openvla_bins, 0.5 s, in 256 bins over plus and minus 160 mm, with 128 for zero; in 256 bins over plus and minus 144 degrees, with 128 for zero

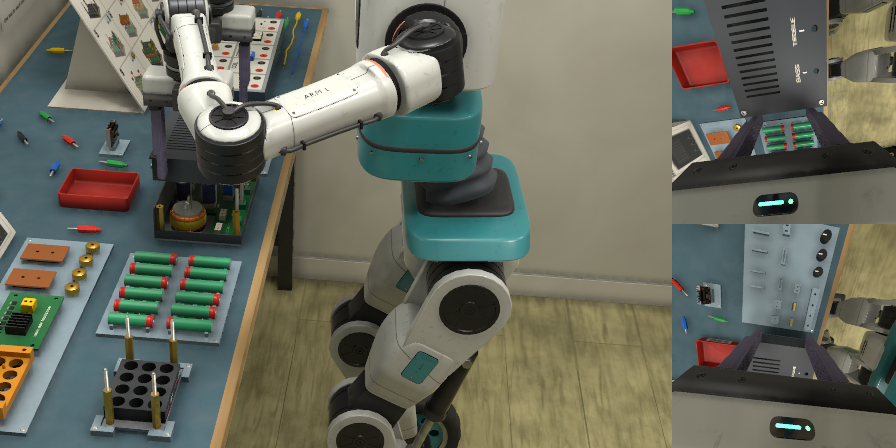R -206 -217 1935, -4 84 55, 100 7 -4, 81. L -225 -82 1744, -3 86 51, 100 7 -5, 80. Base. Camera 984, 4 -85 -53

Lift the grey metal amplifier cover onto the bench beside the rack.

108 81 206 128 128 128 160 108 81 206 128 128 128 160 128 128 128
